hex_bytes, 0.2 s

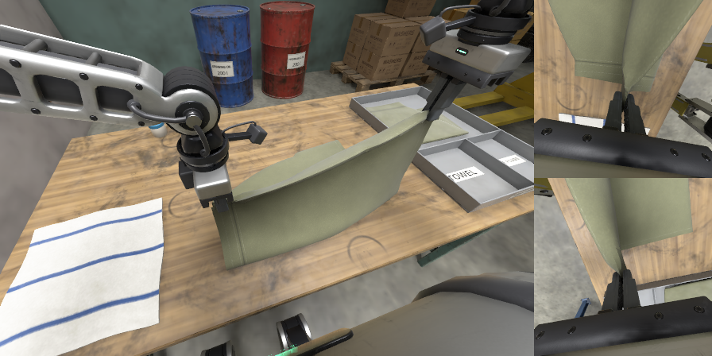R 319 209 352, 0 100 0, -30 0 96, 4. L -88 326 221, 0 100 0, 30 0 -96, 6. Base. Head -17 49. Camera 470, 0 75 66, 100 0 0

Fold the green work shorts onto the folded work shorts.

800800800800800800FE4800800800800800800EF0800800800800800
